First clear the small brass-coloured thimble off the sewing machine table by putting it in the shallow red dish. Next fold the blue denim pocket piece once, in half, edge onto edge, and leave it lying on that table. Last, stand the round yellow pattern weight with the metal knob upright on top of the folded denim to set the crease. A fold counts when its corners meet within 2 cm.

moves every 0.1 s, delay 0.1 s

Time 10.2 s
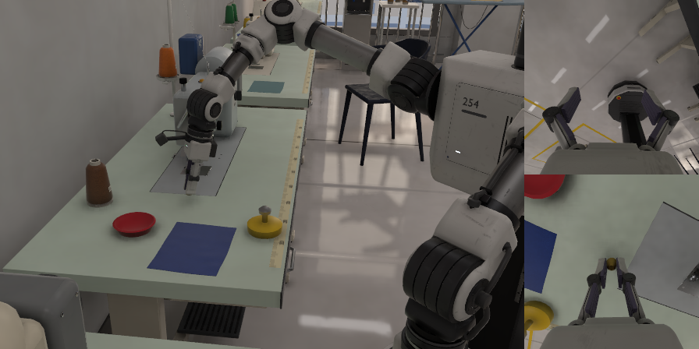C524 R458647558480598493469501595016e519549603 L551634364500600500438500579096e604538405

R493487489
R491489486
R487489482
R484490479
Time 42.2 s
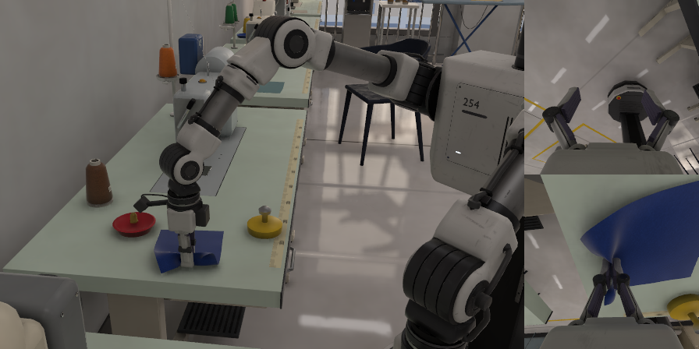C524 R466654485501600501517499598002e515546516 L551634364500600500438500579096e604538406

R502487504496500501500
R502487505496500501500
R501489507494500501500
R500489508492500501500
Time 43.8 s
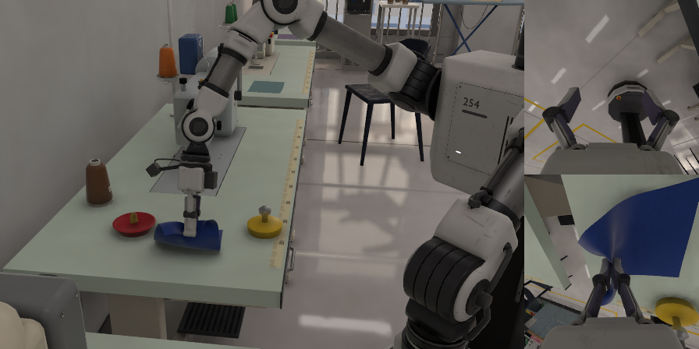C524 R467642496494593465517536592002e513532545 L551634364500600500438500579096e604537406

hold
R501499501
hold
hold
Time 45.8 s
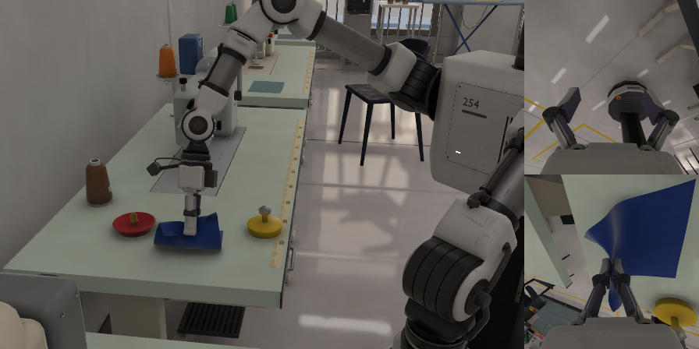C524 R466642496494593463517538591002e512532547 L551634364500600500438500579096e604537406

hold
hold
hold
hold
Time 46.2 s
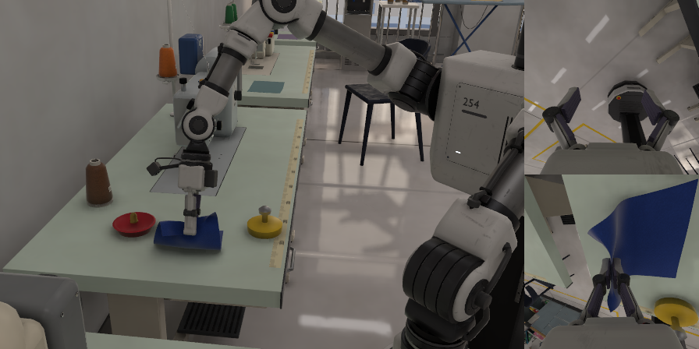C524 R466642496494593463517538591002e512532547 L551634364500600500438500579096e604537406

hold
hold
hold
hold
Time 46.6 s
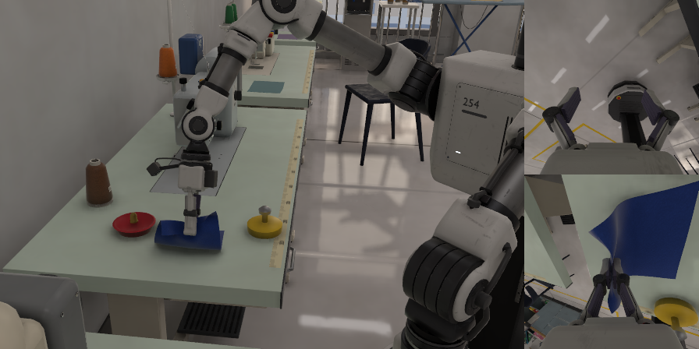C524 R466642496494593463517538591001e512532547 L551634364500600500438500579096e604537406

hold
hold
hold
hold
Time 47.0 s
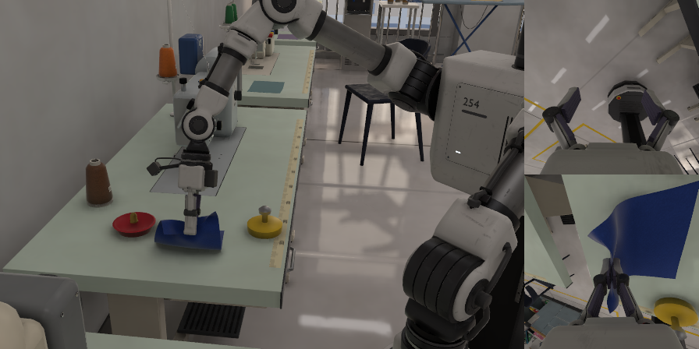C524 R466642496494593463517538591001e512532547 L551634364500600500438500579096e604537406

hold
hold
hold
hold
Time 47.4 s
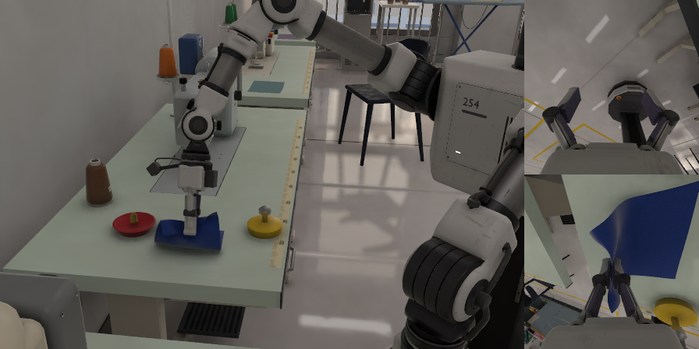C524 R466642496494593463517538591002e512532547 L551634364500600500438500579096e604537406

hold
hold
hold
hold
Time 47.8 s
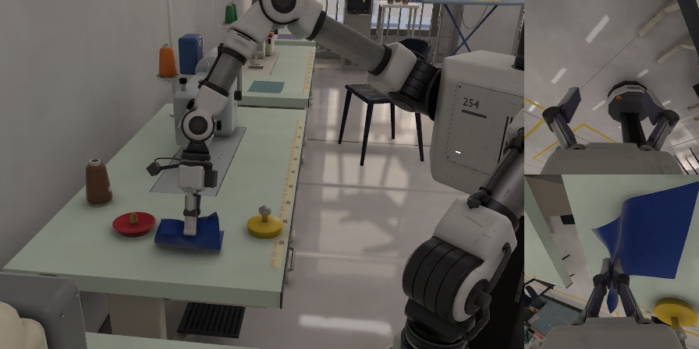C524 R466642496494593463517538591002e512532547 L551634364500600500438500579096e604537406

hold
hold
hold
hold
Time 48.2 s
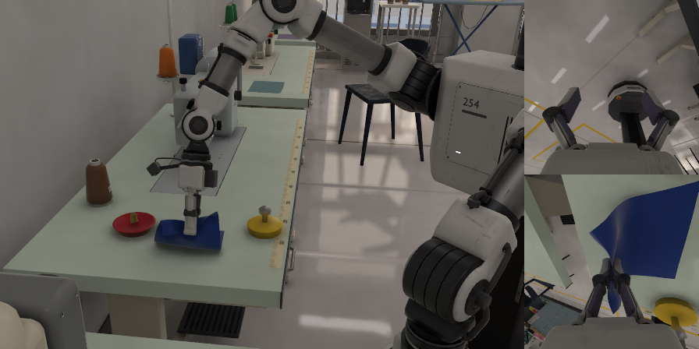C524 R466642496494593463517538591002e512532547 L551634364500600500438500579096e604537406

hold
hold
hold
hold
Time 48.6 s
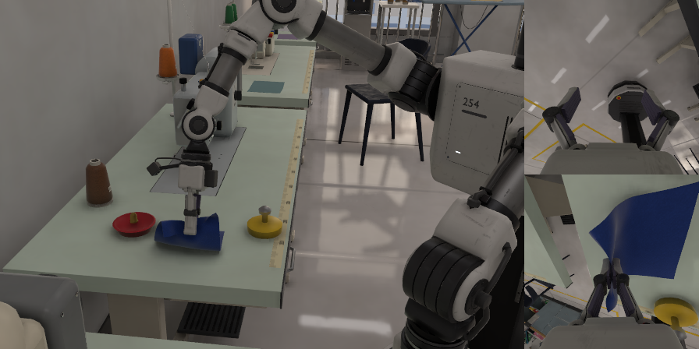C524 R466642496494593463517538591002e512532548 L551634364500600500438500579096e604537406

hold
hold
R501499502499499500500
R501500503497499501500
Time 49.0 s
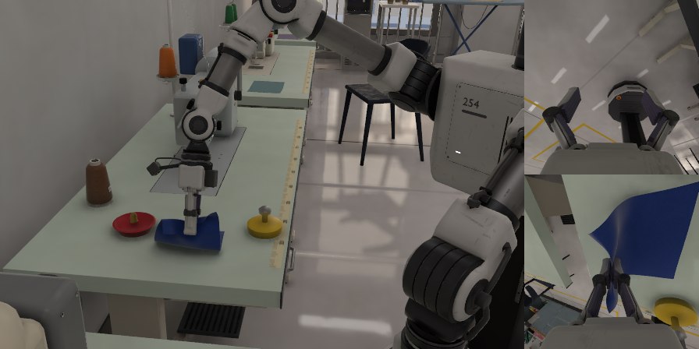C524 R466642496494593463516538591002e512532548 L551634364500600500438500579096e604537406

R501500505495499501500
R501500506494498501500
R501500507493498501500
R500500508492498501500
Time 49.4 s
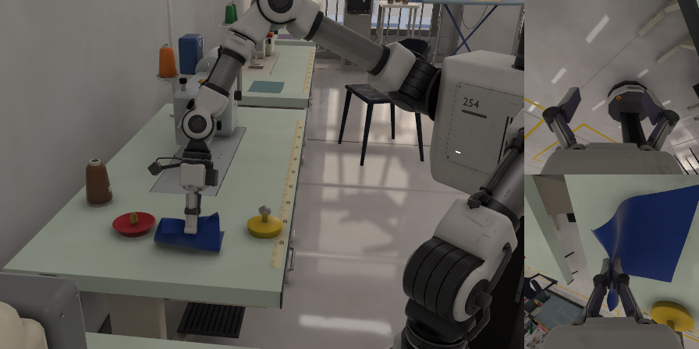C524 R466642498494589456514545588002e511533553 L551634364500600500438500579096e604537406

R500501509491497501500
R500502509491497501500
R500504509490497501500
R500504509490497501500
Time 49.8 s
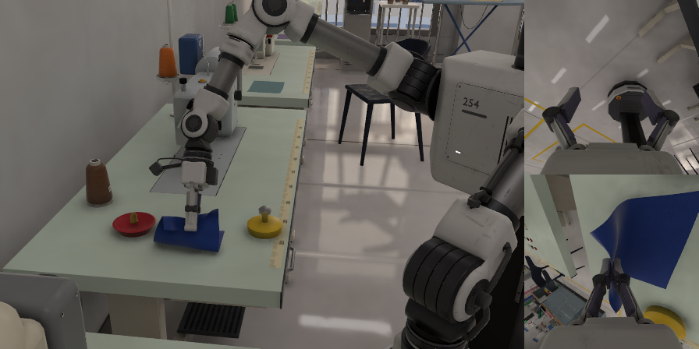C524 R466643502494583444510556582002e510537562 L551634364500600500438500579096e604537405

R499504509490497501500
R499504508489498501500
R499506508490498501500
R499506507490498501500
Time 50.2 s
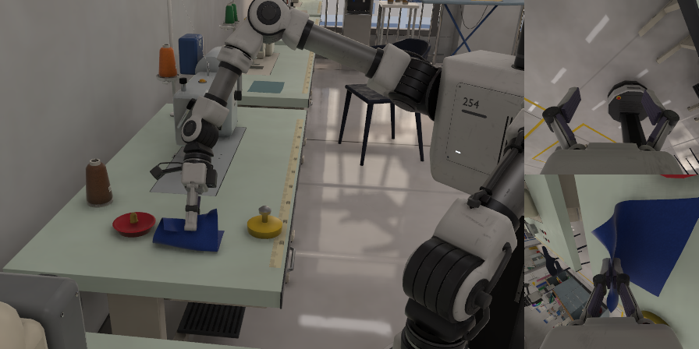C524 R465646506496573432506568573002e508543571 L551634364500600500438500579096e604538405

R500506506491497500500
R500506505492498500500
R501505503492499501500
R501505503493499501500
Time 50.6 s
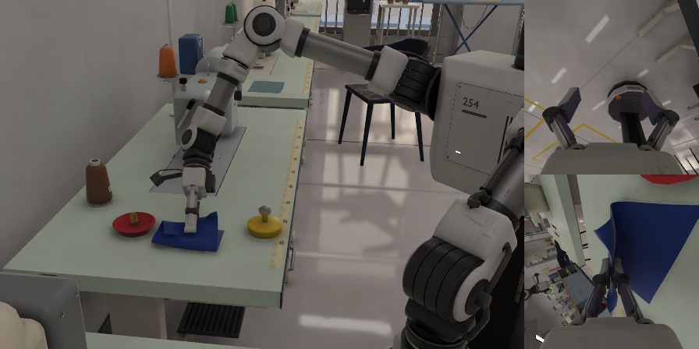C524 R464649508498564423503577564003e506550575 L551634364500600500438500579096e604538405

R501504503494499500500
R501503502496499500500
hold
R501499500499500500500
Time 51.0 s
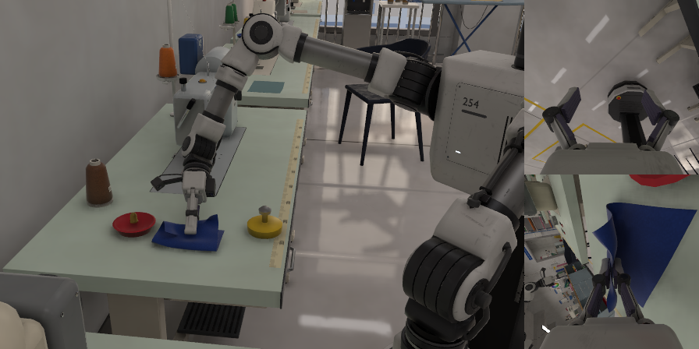C524 R464651509499558418502582558002e505554576 L551634364500600500438500579096e604538405

R501499500
hold
hold
hold
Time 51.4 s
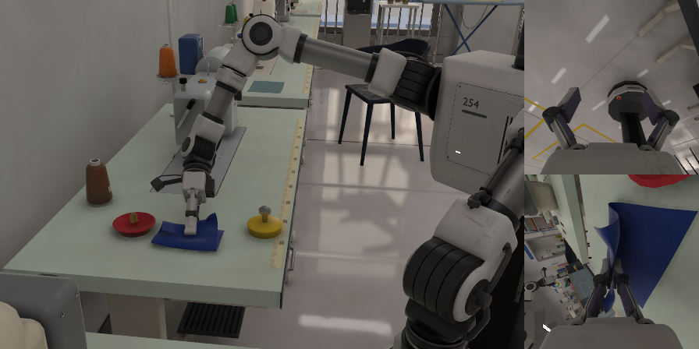C524 R464651509499557418502582557002e505555575 L551634364500600500438500579096e604538405

hold
hold
hold
hold
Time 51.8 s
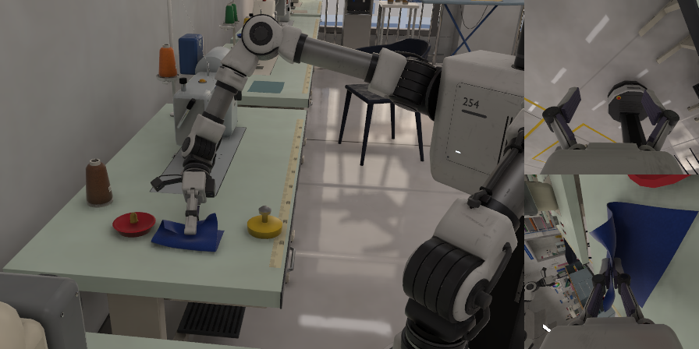C524 R464651509499557418502582557002e505555575 L551634364500600500438500579096e604538405

R502498499500500500508
R502496497500500500512
R501495497
R501495497500500500510
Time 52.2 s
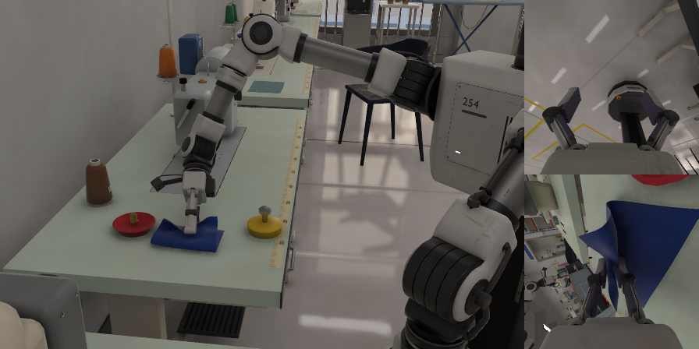C524 R464651509499557418502582557015e505554575 L551634364500600500438500579096e604538405

R501495497
R501495497500500501510
R502495498
R502495498500500500510
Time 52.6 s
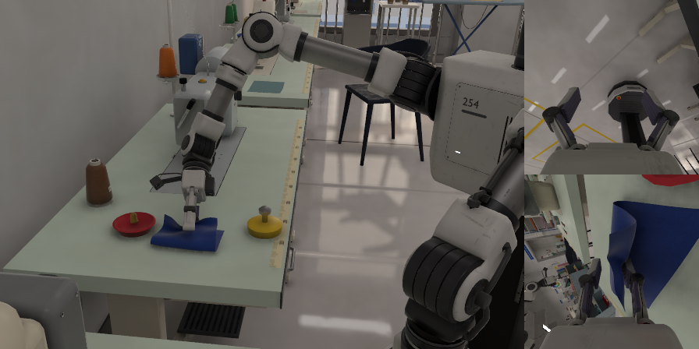C524 R464649507499557418502582557035e505553575 L551634364500600500438500579096e604537405

R501495498
R501495497500500500510
R501495496
R501495496
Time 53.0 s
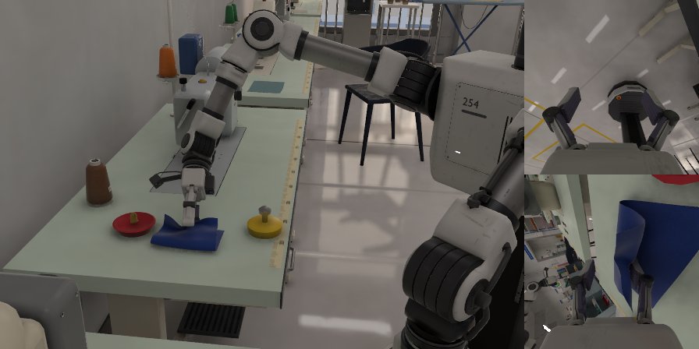C524 R464647506499557418502582557055e506552575 L551634364500600500438500579096e604537405

hold
R502498499
hold
hold
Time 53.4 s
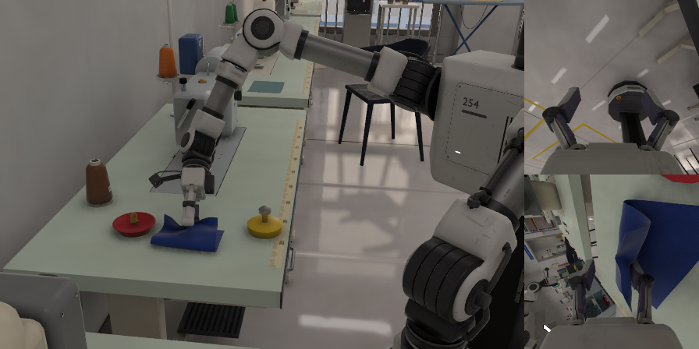C524 R464647505499557418502582557055e506552574 L551634364500600500438500579096e604537405

hold
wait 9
R501498501501500500504
R501498503503501500503
R502498505504502500500
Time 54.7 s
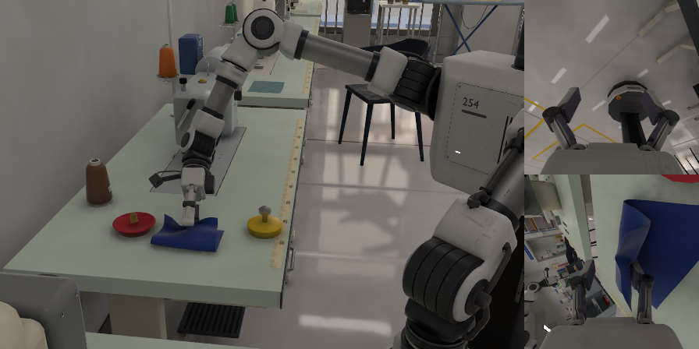C524 R464647505499558418502582558055e506551574 L551634364500600500438500579096e604537405

R502499506505502500505
R502499507506501500500
R502499508506502500506
R502500508507502500500
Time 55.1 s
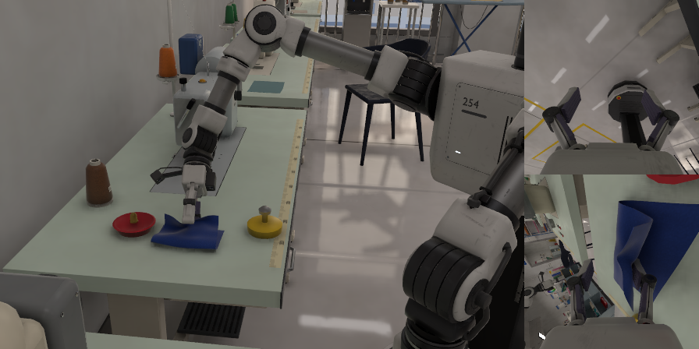C524 R465647508497563423504577563060e507549577 L551634364500600500438500579096e604537405

R502499508508502500503
R501499508509502500500
R501499507510502499504
R501500507510502499500
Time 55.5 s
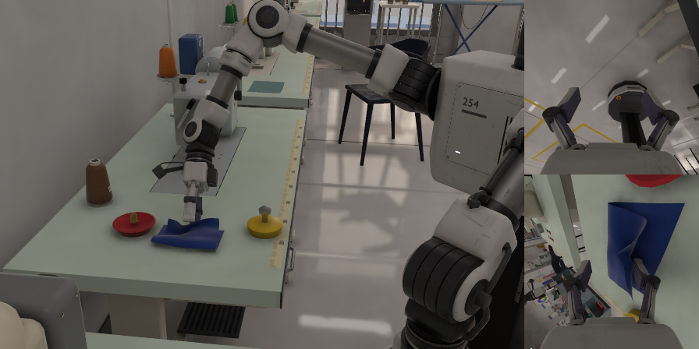C524 R465647512495571430506570571067e509547579 L551634364500600500438500579096e604538405

R501500506510502499503
R501500506510502499500
R502501506510502499503
R502501506509502499500
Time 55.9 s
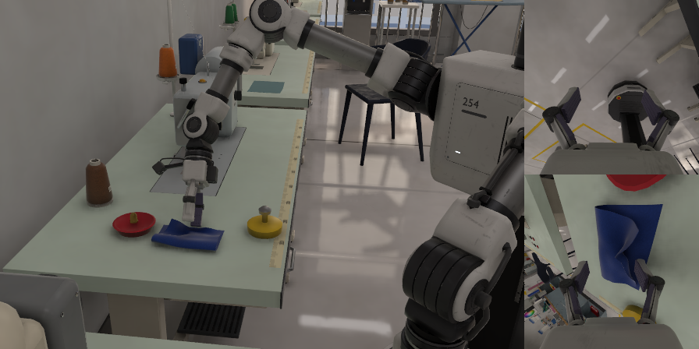C524 R465648514494581441510559580074e509543577 L551634364500600500438500579096e604538405

R502501505508501499500
R501500504507501499500
R501500503507501500500
hold
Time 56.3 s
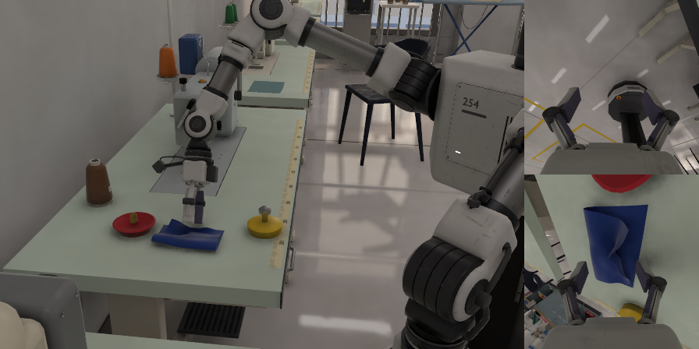C524 R465649516494587451512549586077e509541575 L551634364500600500438500579096e604538405

R501499501501501500506
hold
hold
R502498500500500500496
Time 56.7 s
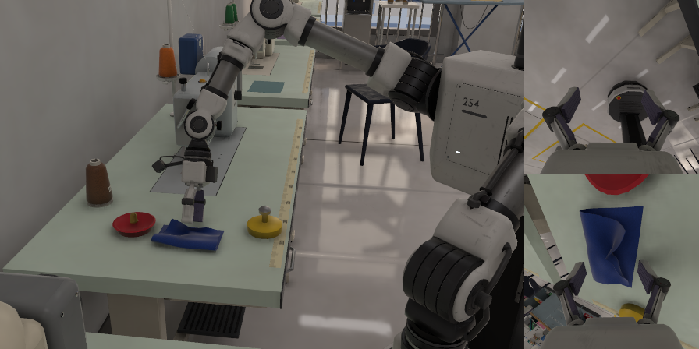C524 R464649517494589454513546588083e509541573 L551634364500600500438500579096e604537405

hold
hold
hold
R500500500504500500500
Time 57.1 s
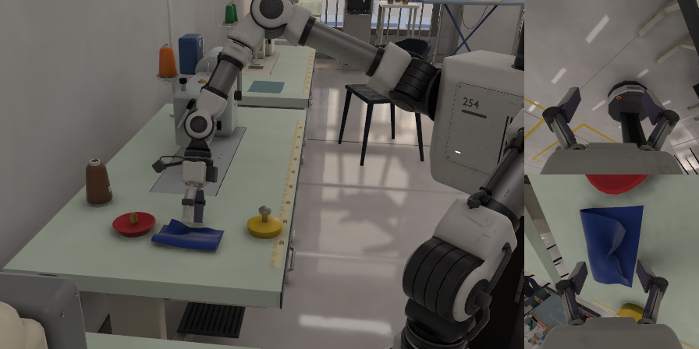C524 R465649517494589454514546588079e509541573 L551634364500600500438500579096e604537405

R498501500507500500500
R498501500508500499500
R500501501508500499500
R499501501508500499500
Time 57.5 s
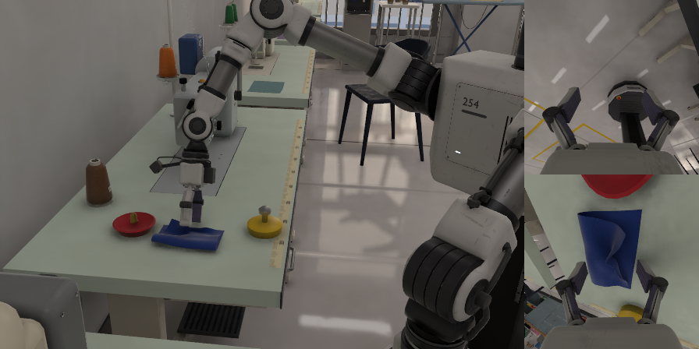C524 R464650517495592462514539591079e509540568 L551634364500600500438500579096e604538405

R499501501507501499503
R500501500508501499503
R500501500508501499503
R500500501508501499495
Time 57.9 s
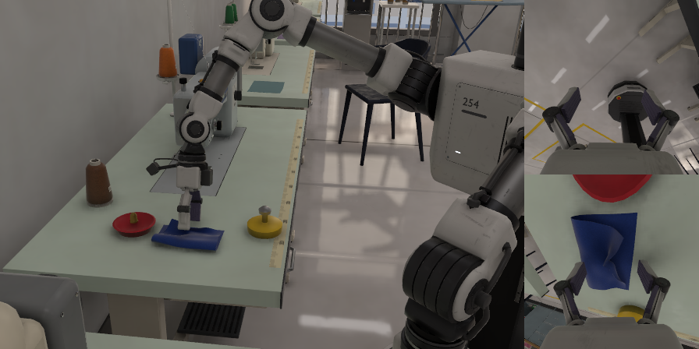C524 R463651517497596472515528595082e509539561 L551634364500600500438500579096e604537406

R500500502508501499493
R500500503509500499500
R501500504509501499500
R501499505508501499500
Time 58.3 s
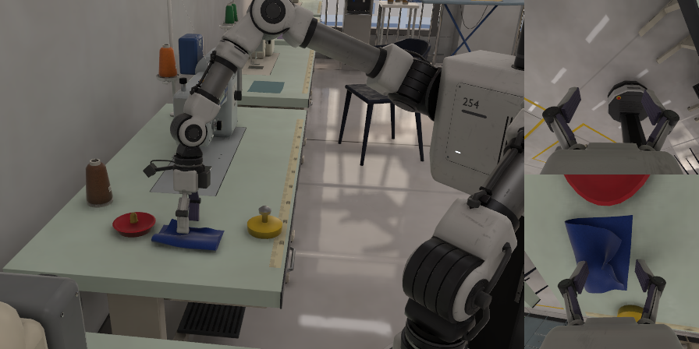C524 R462652518498599484517516597076e508539555 L551634364500600500438500579096e604537406

R501498506507501499495
R501498506506500499500
R501498506505500500497
R501498507504500500500
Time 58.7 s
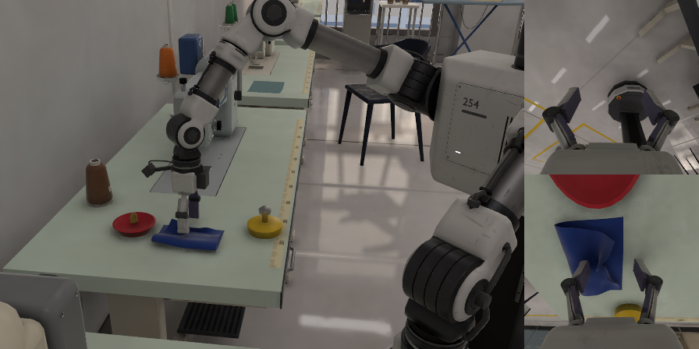C524 R462652520500600495518505598071e509539551 L551634364500600500438500579096e604537406

R501498507503500500497
R500499507502500500500
R500499507501500500497
R500500507
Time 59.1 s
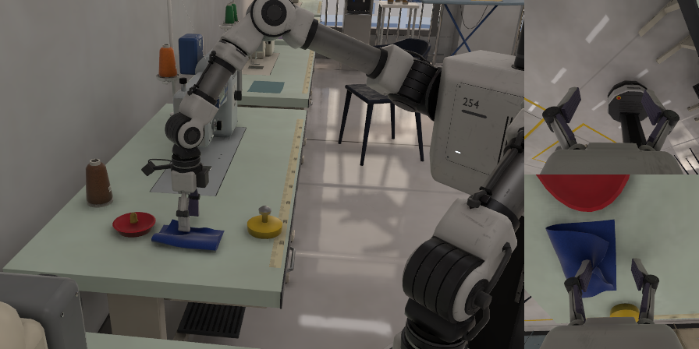C524 R462651523500600499518501598064e508539551 L551634364500600500438500579096e604537406

R500501507
R500501507
R501501506
R501501506
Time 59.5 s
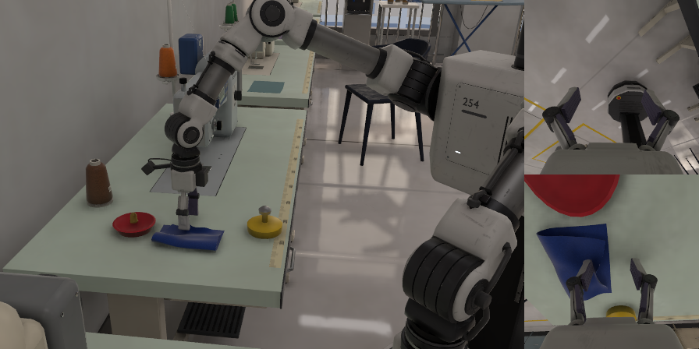C524 R461652526500600499518501598061e508540554 L551634364500600500438500579096e604537406

R501501506501500500503
R501501506
R501501505500500500497
R501501505
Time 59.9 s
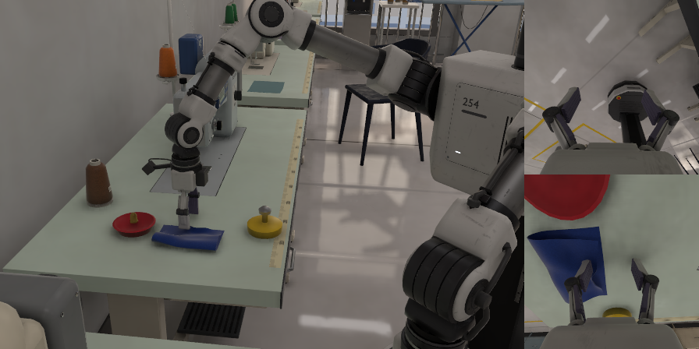C524 R461653529501600500518500598064e508541556 L551634364500600500438500579096e604537405

R502501504
R502500502
hold
hold
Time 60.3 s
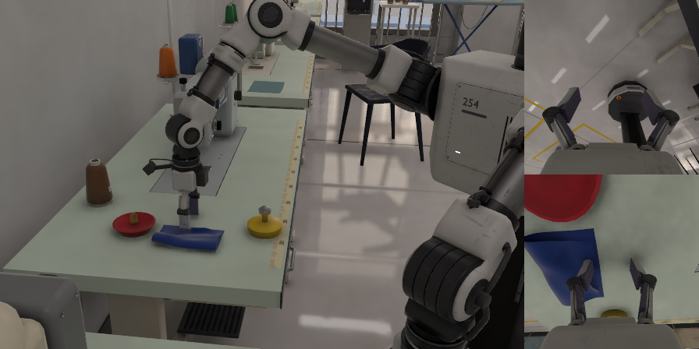C524 R461654530501600500518500598060e507541557 L551634364500600500438500579096e604537405

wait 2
R501500501
hold
R501500500
R500499500
R499499501
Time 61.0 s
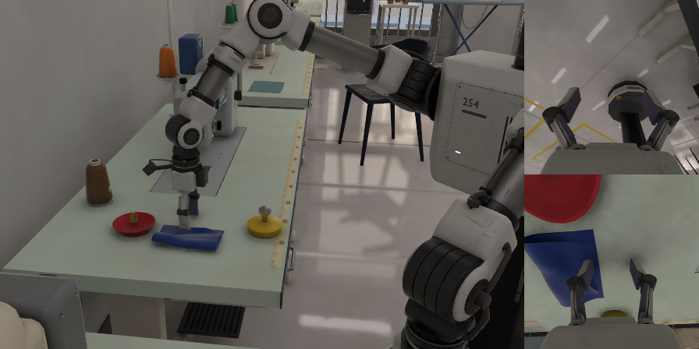C524 R461655530501600500518500598060e507542557 L551634364500600500438500579096e604537405

R498498501
R498499501
R498499500
R498499500
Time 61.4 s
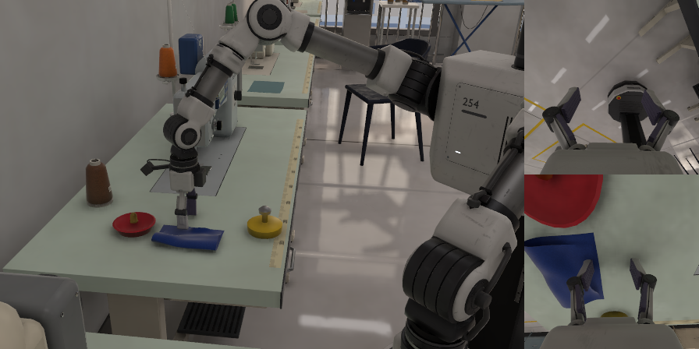C524 R459655530501600500518500598060e507542557 L551634364500600500438500579096e604537406

hold
R500498501
R500498501
R500499501
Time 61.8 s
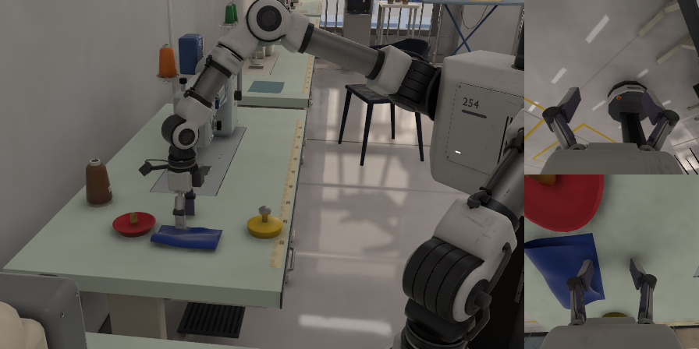C524 R458655531501600500518500598060e507543556 L551634364500600500438500579096e604537405

R501499501
hold
hold
R502496500
R501493500
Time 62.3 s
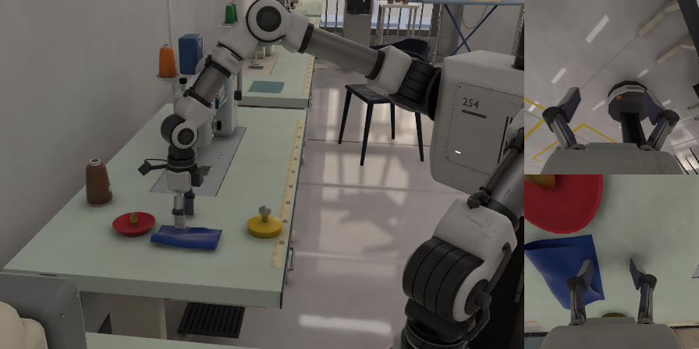C524 R458655531501600500518500598060e507543557 L551634364500600500438500579096e604537406

R502490500
R503489500
R506489499
R508489499
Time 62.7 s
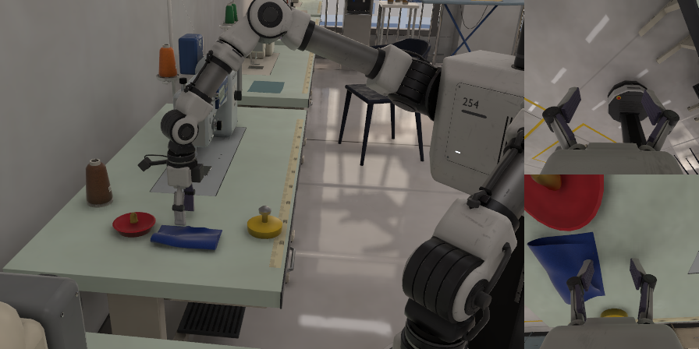C524 R458651531501600500518500598060e508541558 L551634364500600500438500579096e604537405

R510489498
R513490498
R514492498
R513494498
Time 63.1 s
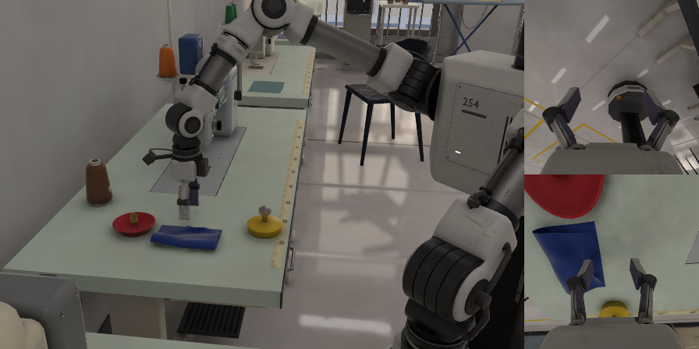C524 R462647530500600500518500598060e510537560 L551634364500600500438500579096e604537405

R512496499
R511497499
R510497499
R509498499
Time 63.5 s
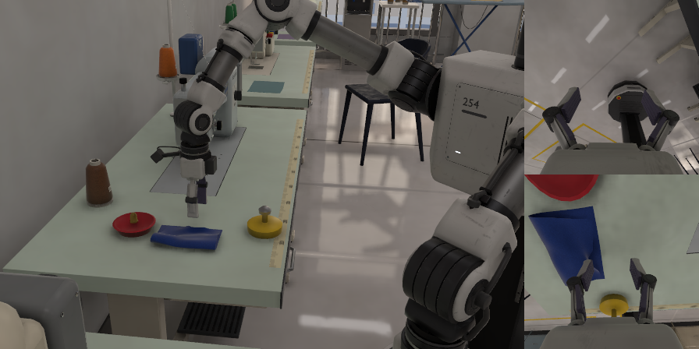C524 R466646529500600500518500598060e511534561 L551634364500600500438500579096e604537405

hold
hold
hold
R501498499500497500500
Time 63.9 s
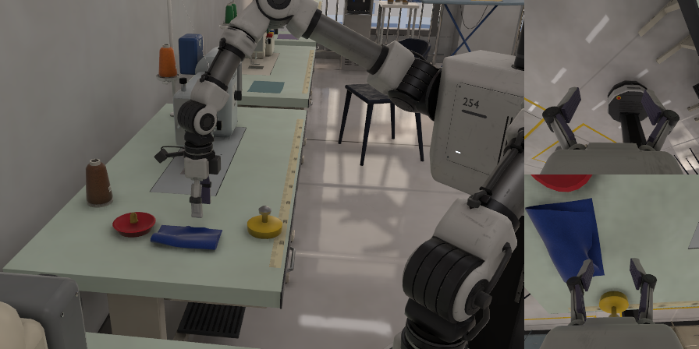C524 R468646529501600500518500598060e512533562 L551634364500600500438500579096e604537405

R501498499500495500503
R502499498500493500503
R502499498500492500503
R501499498500490501496
